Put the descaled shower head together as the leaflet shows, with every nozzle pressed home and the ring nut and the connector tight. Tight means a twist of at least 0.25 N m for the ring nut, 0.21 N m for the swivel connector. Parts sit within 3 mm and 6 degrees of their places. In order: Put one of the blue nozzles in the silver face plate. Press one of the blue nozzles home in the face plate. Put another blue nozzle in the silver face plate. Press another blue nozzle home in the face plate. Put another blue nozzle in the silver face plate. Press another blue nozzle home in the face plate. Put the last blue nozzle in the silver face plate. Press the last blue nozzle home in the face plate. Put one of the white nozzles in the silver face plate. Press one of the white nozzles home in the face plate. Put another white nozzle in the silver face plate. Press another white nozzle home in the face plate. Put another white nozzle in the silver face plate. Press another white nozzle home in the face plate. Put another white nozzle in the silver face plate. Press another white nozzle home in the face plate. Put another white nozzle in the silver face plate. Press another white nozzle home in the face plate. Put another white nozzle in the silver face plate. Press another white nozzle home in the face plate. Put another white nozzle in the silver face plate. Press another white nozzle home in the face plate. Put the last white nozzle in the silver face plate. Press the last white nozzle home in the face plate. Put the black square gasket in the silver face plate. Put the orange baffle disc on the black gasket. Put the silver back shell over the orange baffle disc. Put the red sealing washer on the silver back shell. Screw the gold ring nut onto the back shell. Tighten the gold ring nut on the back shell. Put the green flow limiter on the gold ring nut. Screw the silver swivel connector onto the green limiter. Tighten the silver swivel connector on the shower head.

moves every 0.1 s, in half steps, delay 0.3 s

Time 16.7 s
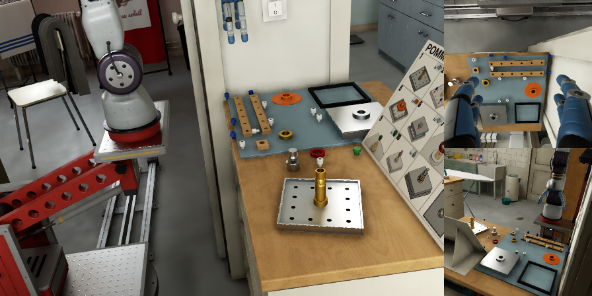C529 R499576568500600501492499600126t518426647i518574647m482574647r482426647e410483552

hold
Rt500504500i500496500m500496500r500504500
R500502500t500507500i500493500m500493500r500507500
Rt500510500i500491500m500491500r500509500
Rt500510500i500490500m500490500r500510500
Rt500508500i500490500m500490500r500510500
Rt500506500i500489500m500489500r500511500
Rt500505500i500489500m500489500r500511500
Rt500506500i500489500m500489500r500511500
Rt500507500i500489500m500489500r500511500 B500494500
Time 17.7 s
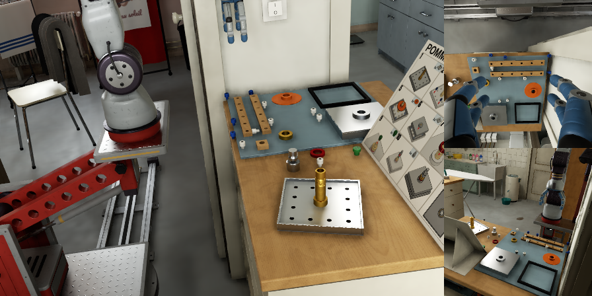C529 R499577568500600501492499600104t518440647i518560647m482560647r482440647e410483552

Rt500508500i500489500m500489500r500511500 B500482500
Rt500508500i500489500m500489500r500511500 B500469500
Rt500508500i500489500m500489500r500511500 B500458500
Rt500508500i500489500m500489500r500511500 B500449499
Rt500508500i500488500m500488500r500512500 B500441499
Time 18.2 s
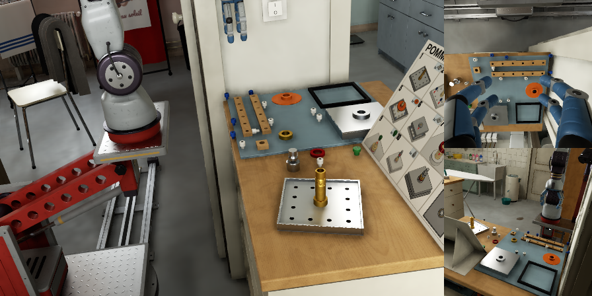C529 R499577565500600501492499600077t518450647i518543647m482543647r482457647e411483549

Rt500509500i500494500m500494500r500506500 B499436500
Rt500510499i500495499m500495499r500505499 B499435500
Rt500511500 B500436500
Rt500503499i500492498m500492498r500508498 B501439499
Rt500511497i500481494m500481494r500519494 B500445499
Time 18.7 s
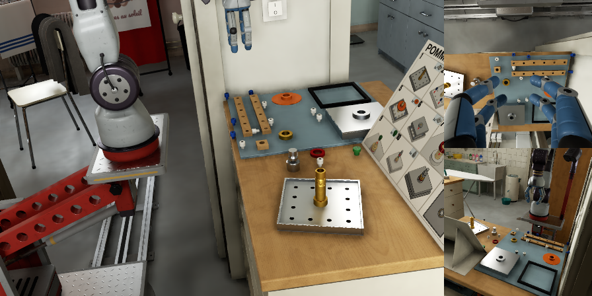C529 R501577537500600501492499600048t518463647i518527647m482527647r482473647e413483521

Rt500502500i500501501m500501501r500499501 B499453500
Rt500505500i500498500m500498500r500502500 B500463500
Rt500498502i500510503m500510503r500490503 B500474500
B500487500
hold
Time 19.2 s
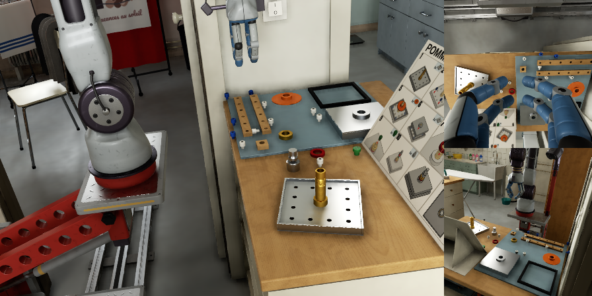C529 R503576506500600501492499600022t518477645i518515644m482515644r482485644e415483490

hold
hold
hold
R499502503
R493512522
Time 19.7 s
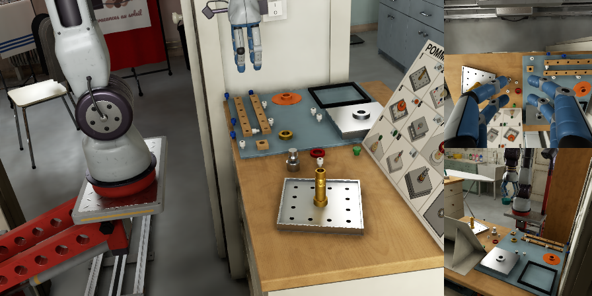C529 R504577499500600501492499600033t518475647i518524647m482524647r482476647e416483483

R486528543499500503500
R480552565497500508500
R478574579498500513500
R475586587499500519500
R474590588500500522500
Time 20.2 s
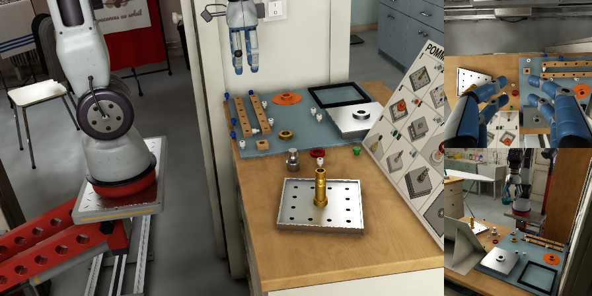C529 R502581505499600500492500600034t518475647i518525647m482525647r482475647e417483483

R473592591501500524500
R473592591501500524500
R476592592500500522500
R475590587499500521500
R478582579499500516500
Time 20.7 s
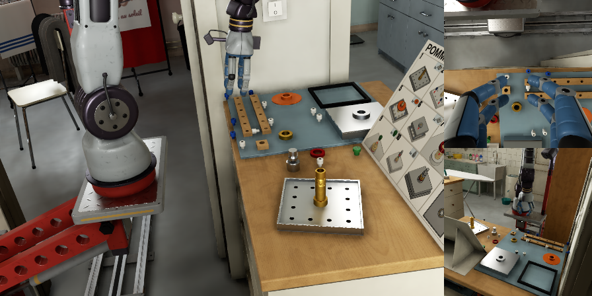C529 R494604529480598498492501600034t518475647i518525647m482525647r482475647e438485492

R480572567501500511500
R486556548
R491542530
R497522515
R500508504
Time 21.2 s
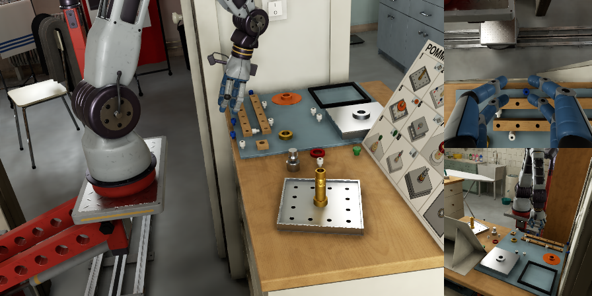C529 R488626549466594496492501600034t518475647i518525647m482525647r482475647e459495512

hold
hold
hold
hold
hold
R499516503t500505500i500497500m500497500r500504500
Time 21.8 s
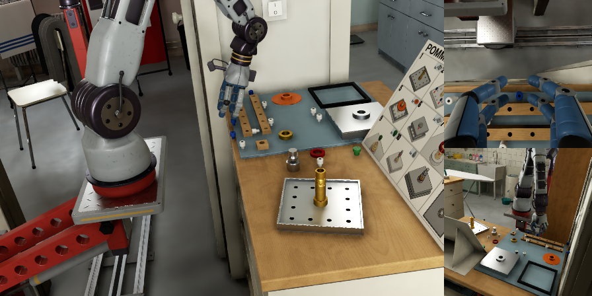C529 R487630552466594497492500600034t518475647i518525647m482525647r482475647e462497516

R498532505501500502500t500506500i500495500m500495500r500505500
R499532503t500506500i500495500m500495500r500505500
R500520500t500506500i500495500m500495500r500505500
R500510500t500506500i500495500m500495500r500505500
Rt500506500i500495500m500495500r500505500
Rt500506500i500495500m500495500r500505500
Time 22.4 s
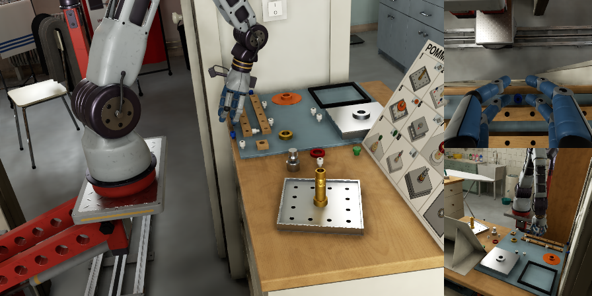C529 R487635552465594497492500600023t518481647i518520647m482520647r482480647e465500519

Rt500506500i500495500m500495500r500505500
Rt500506500i500495500m500499500r500501500
Rt500506500i500495500
Ri500495500r500500499
Ri500495500
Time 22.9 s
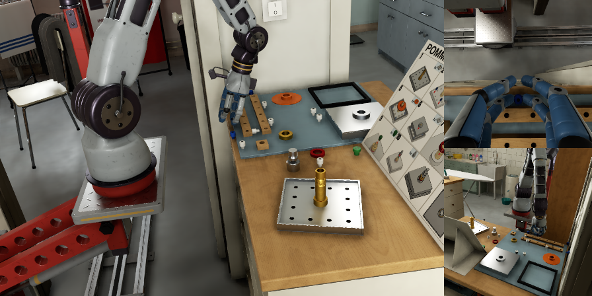C529 R487636552466594497492500600006t518491647i518513647m482515647r482485647e466500519

Rt500502499m500498499r500502499
R502496499t500505498i500494497m500493498r500507498
R506472490i500495497
R515450477m500494498
R536450443t500504498
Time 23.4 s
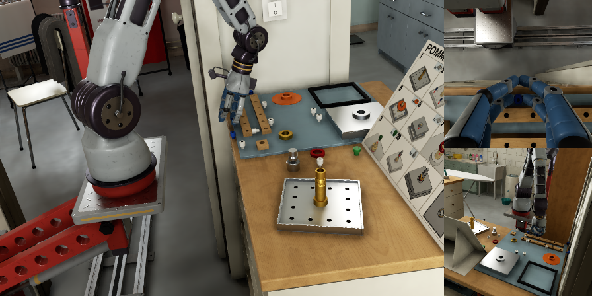C529 R487636552466594497492500600000t518495647i518508647m482515647r482485647e466500519

R558464411
R568478392
R572490388t500503498i500495498
R576496386
R575496384i500496498
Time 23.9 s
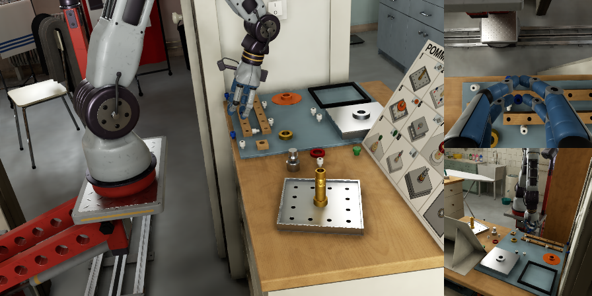C529 R496626538466594498492499600000t518496647i518509647m482514647r482486647e463496510

R575496384
R575498384
R575498384t500503499
R575496384
R575498384
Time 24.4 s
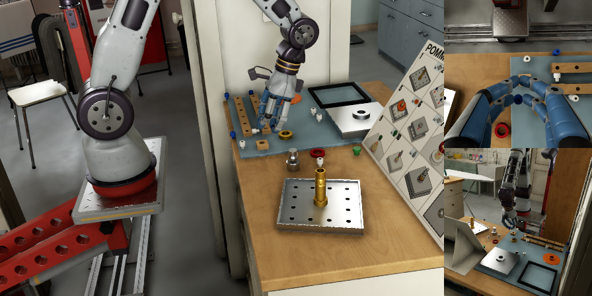C529 R516624508465594498492499600000t518496646i518509646m482514647r482486647e472498496

R575498384
R575498384t500502498
R572502388
R566518401
R554534418
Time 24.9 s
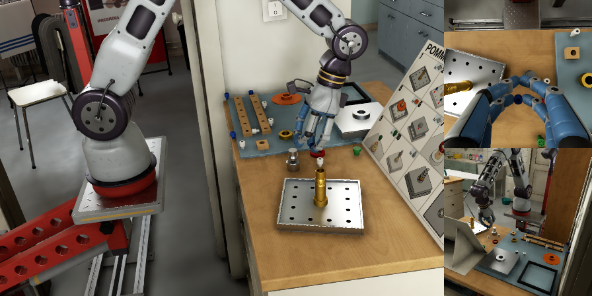C529 R536623477466594498492499600000t518496646i518509646m482514647r482486647e483504482

R534546448t500503499
R517548476
R506530495
hold
hold
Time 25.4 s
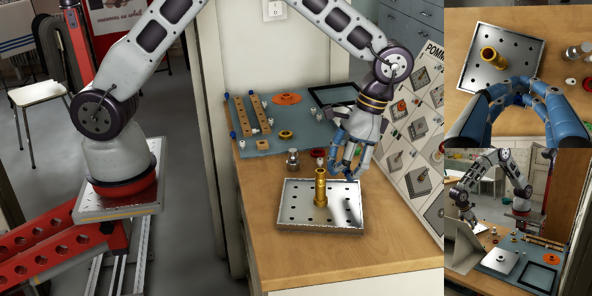C529 R550630456466594498492499600000t518496646i518509646m482514647r482486647e495515470

R500502500
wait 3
Ri500497499
R499500503
R496502505t500502499
R492504506
R493508504
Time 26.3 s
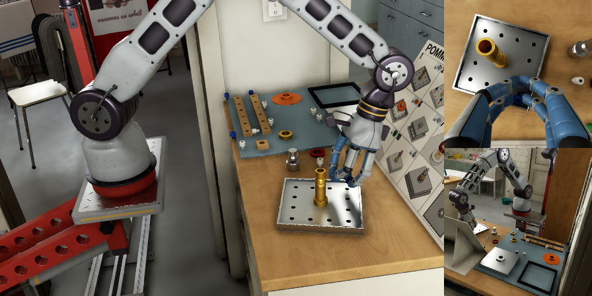C529 R550633455466594497492500600000t518496646i518509646m482514647r482486647e497517470

R496510502
R500510500
R500508500
R500508500
R500506500
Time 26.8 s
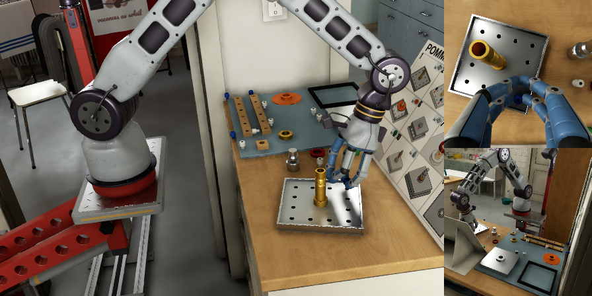C529 R549634456466594497492500600000t518496646i518509646m482514647r482486647e497517470

R500504500
hold
hold
Rt500501499i500498499m500496498r500505498
R500504500t500494500i500503500m500499499r500501499
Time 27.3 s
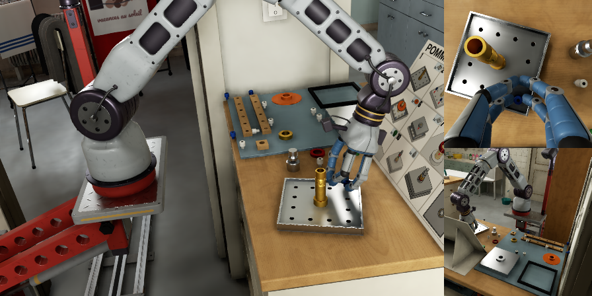C529 R549636456466594497492500600000t518496646i518509646m482514647r482486647e498518470

Rt500487501i500509501m500503500r500497500
R500502500t500486500i500511500m500504500r500496500
R500492500t500491500i500508500m500504500r500496500
R500484500r500498500
R500476500
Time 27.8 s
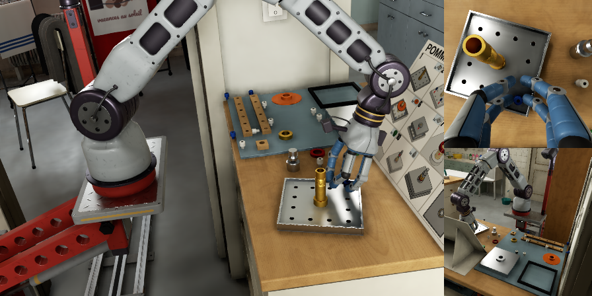C529 R549636456466594497492500600011t518486647i518514647m482516646r482484646e498518470

R501474502
R501480502t500501500i500499500
hold
hold
hold
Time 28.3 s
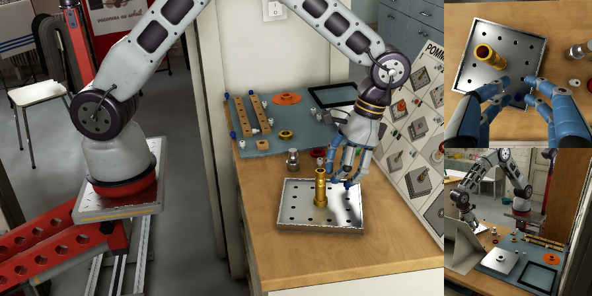C529 R549631457466594497492500600023t518481646i518519646m482519646r482481646e496516470

R499500498t500502500i500497500m500497500r500503500
R499502498t500504500i500496500m500496500r500504500
Ri500496500m500496500r500505500
Rt500504500i500496500m500496500r500505500
Rt500504500i500496500m500496500r500505500
Rt500504500i500496500m500496500r500505500
R500502500t500504500i500495500m500496500r500505500
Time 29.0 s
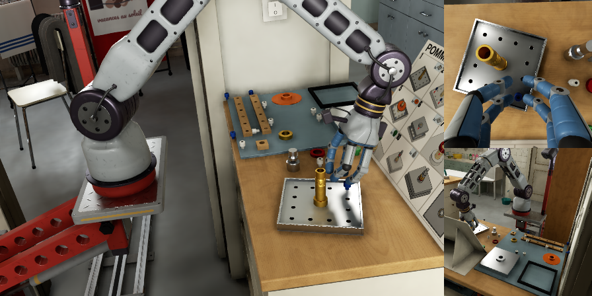C529 R549631456466594497492500600014t518485646i518515646m482516646r482485646e496516470

Rt500504500i500495500m500496500r500505500
R500506500t500504500i500495500m500495500r500505500
R500510500t500504500i500495500m500495500r500504500
R500514500t500504500m500495500
R497516499t500503499i500494498m500494498r500506498
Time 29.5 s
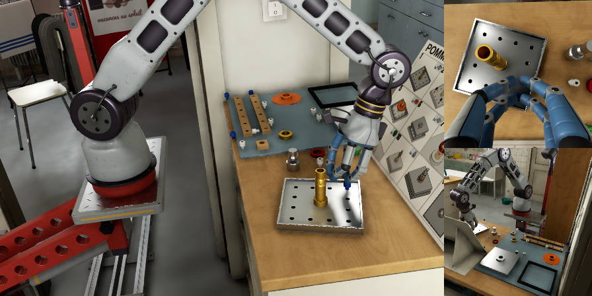C529 R549632456466594497492500600002t518491646i518509647m482510646r482492647e496516470

R496520500t500504498i500493497m500494497r500507498
R497520499m500494497
R497518499
hold
hold
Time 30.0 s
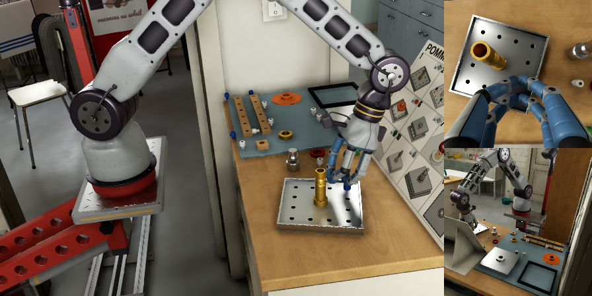C529 R549634456466594497492500600000t518494647i518506647m482507647r482495646e497517470

R498506501t500502499i500496498m500496499r500504499
R496492502t500493500i500506499m500505500r500493500
R494470510t500484500i500516500m500515500r500483500
R490450523t500483500i500519500m500517500r500480500
R474454559i500514500r500486500
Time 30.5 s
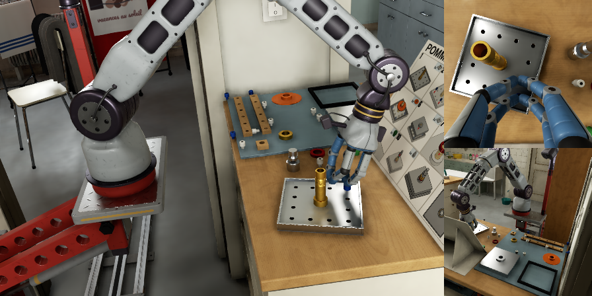C529 R549634456467594497492500600000t518493647i518506647m482508646r482495646e496517470

R459470594i500507500r500493500
R449488614m500502500
R445500619
R443508620
R439508617
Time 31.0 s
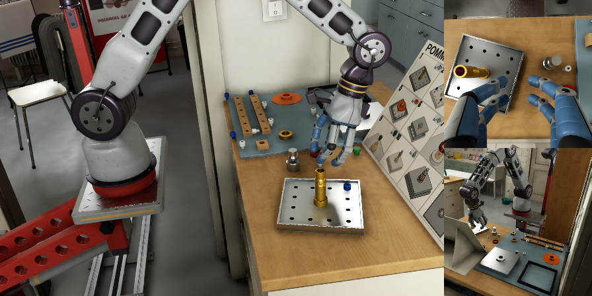C529 R542625471466594497491500600033t518475646i518525646m482525646r482476646e489509477

R432508612
R422508606
R410510596
R402508589
R399508584
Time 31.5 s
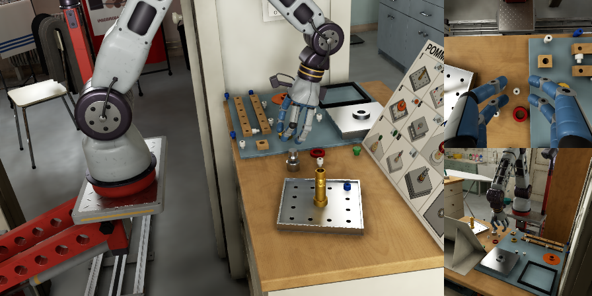C529 R524626502466594497491500600034t518475646i518525647m482525646r482475646e480502492

R398508580
R406508571
R420510562
R439514547
R458514533
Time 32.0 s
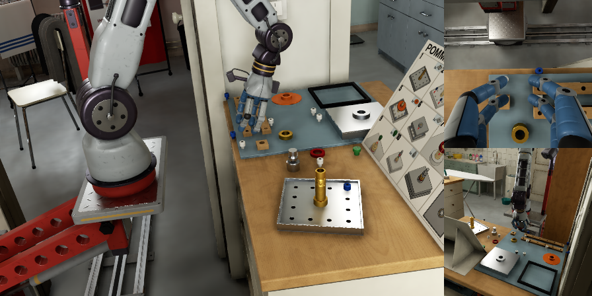C529 R498629525466594497492501600034t518475646i518525647m482525646r482475646e467496503

R481510515
R494504505
R500500500
R500500500500500500500
hold
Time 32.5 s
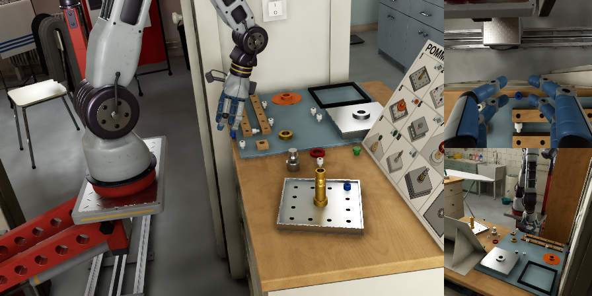C529 R486632534466594497492500600034t518475646i518525647m482525646r482475646e462495508

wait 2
R502514499t500503500i500497500m500497500r500503500
R500530500t500505500i500495500m500495500r500504500
R500530500r500504500
R500520500t500505500i500495500m500495500r500504500
R500510500t500505500i500495500m500495500r500504500
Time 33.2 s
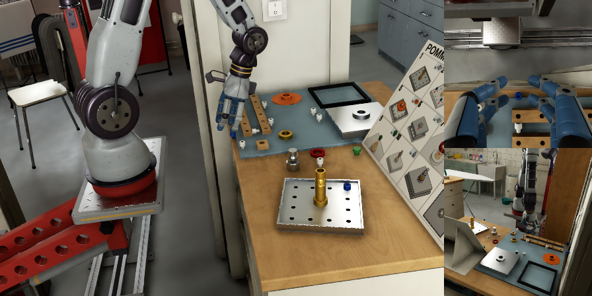C529 R486633534466594497492500600033t518476646i518525647m482525646r482476646e463495509

Rt500505500i500495500m500495500r500504500
Rt500505500i500495500m500495500r500504500
Rt500505500i500495500m500495500r500504500
Rt500505500i500495500m500495500r500504500
Rt500505500i500495500m500499500r500501500
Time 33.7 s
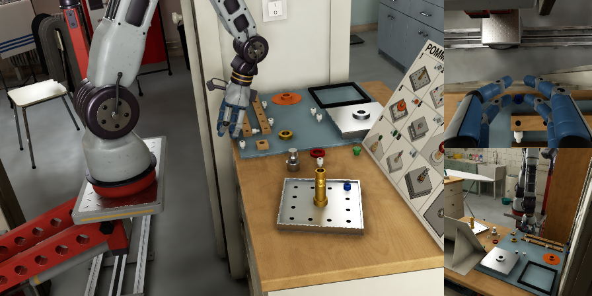C529 R486638534466594497492500600017t518484646i518517647m482517646r482482646e466498511

Rt500505500i500495500m500501500r500499500
Rt500505500i500495500
Rt500504500i500495500
R502496499t500501499i500497499m500495499r500504499
R505476493t500505497i500491496m500489496r500510497
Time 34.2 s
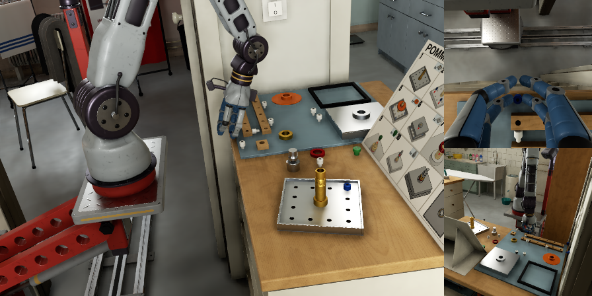C529 R486638534466594497492500600002t518492646i518510647m482514647r482484647e466498511

R510454481500498500500t500503498i500494497m500492498r500507498
R527450448500492500500i500495498
R543462414500486500500t500503499m500494498
R553478394498482501500
R556490387498480501500
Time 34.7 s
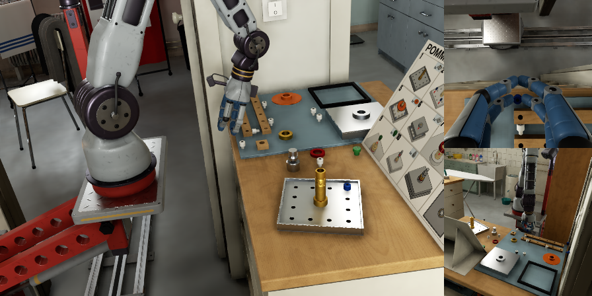C529 R487633533466594497491500600000t518494646i518507646m482513647r482485646e463495508

R558496386500476500500
R557498385500474500500
R559498384498474501500
R560498385497474499500i500496498
R560498385497476499500
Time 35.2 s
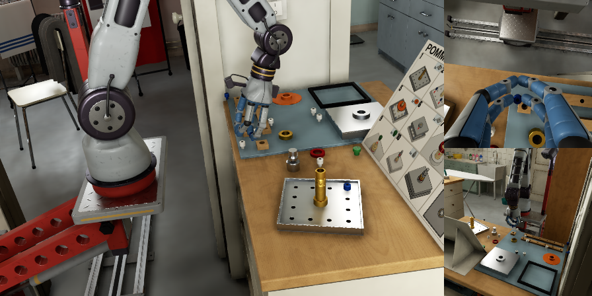C529 R501627506467594492475499597000t518494646i518507646m482513647r482485646e465494495

R558500386497478499500t500503499
R553510398498484501500
R544518416498490501500
R530530444497494499500
R514532470i500496498
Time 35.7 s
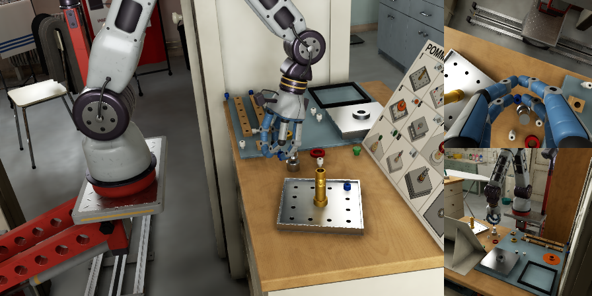C529 R517626475469594485455499589000t518494646i518507646m482513647r482485646e473497484

R506522490
hold
R500502500
Rt500502498
hold
